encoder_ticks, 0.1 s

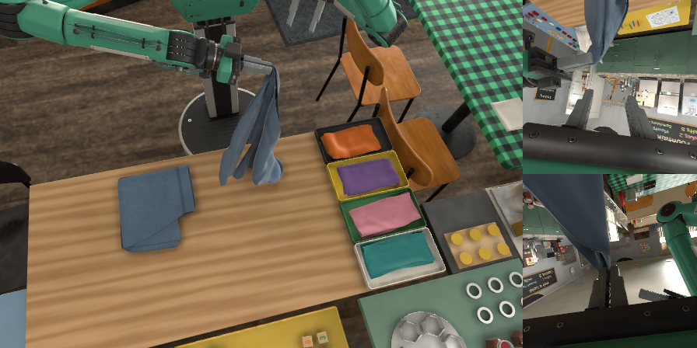R joints 116 40 -109 116 141 -7 -33, 552 40 587, 24 93 -28, -97 26 2, 3. L joints 73 35 -25 132 68 -99 38, 507 135 666, 70 -51 -50, 59 81 0, 45. Torso joints 809. Base. Camera 1132 -151 1293, -39 13 -91, 26 97 3
3371,2504,806,3368,3649,1966,1667,3,2873,2448,1765,3551,2821,922,2478,45,809,0,0,2048

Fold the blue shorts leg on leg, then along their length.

3368,2504,809,3368,3648,1966,1665,1,2874,2448,1764,3551,2821,922,2480,45,809,0,0,2048
